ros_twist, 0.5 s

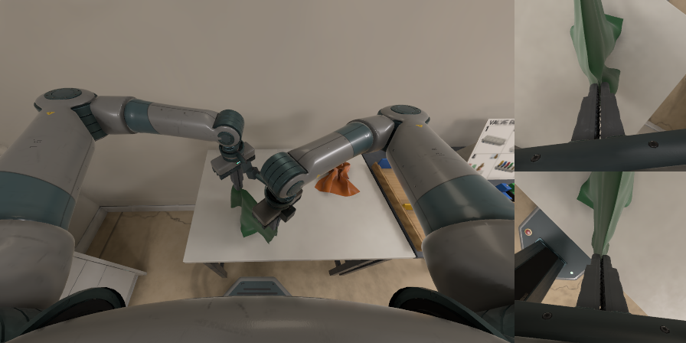R 330 -52 191, 0 -1 -100, 64 -77 0, 3. L 476 69 190, 0 0 -100, -64 77 0, 3. Base. Head 0 52. Camera 131 0 718, 61 0 -79, 0 -100 0

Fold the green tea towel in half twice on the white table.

right_twist: {linear: {x: 0.016, y: -0.037, z: 0.018}, angular: {x: 0.01, y: 0.00, z: 0.61}}
right_gripper: {position: 0.000}
left_twist: {linear: {x: -0.073, y: 0.028, z: 0.017}, angular: {x: -0.01, y: 0.01, z: 0.62}}
left_gripper: {position: 0.006}
cmd_vel: {linear: {x: 0.000, y: 0.000}, angular: {z: 0.000}}
head: {pan: 0.00, tilt: 0.00}
